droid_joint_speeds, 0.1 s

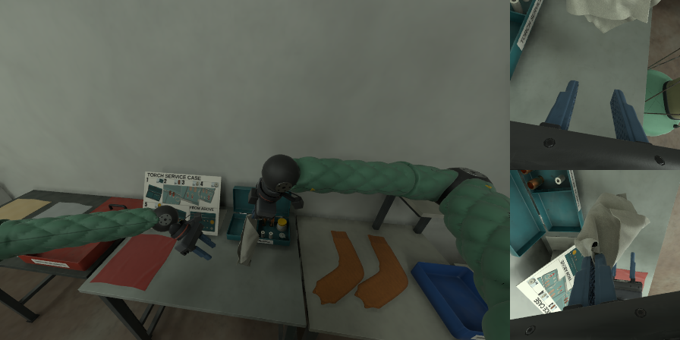R joints 85 42 -79 138 -108 84 8, 560 -23 330, 32 26 -91, -95 8 -31, 3. L joints 80 63 -102 125 106 -44 -51, 573 149 137, -10 -67 -74, -99 15 0, 40. Torso joints 757. Camera 154 -2 722, 87 -4 -49, -5 -100 0

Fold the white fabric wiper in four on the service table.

[-0.07, 0.00, 0.06, 0.00, 0.01, 0.03, 0.50, 0.95, -0.09, 0.00, 0.05, -0.09, 0.31, 0.07, -0.32, 0.63, 0.005]
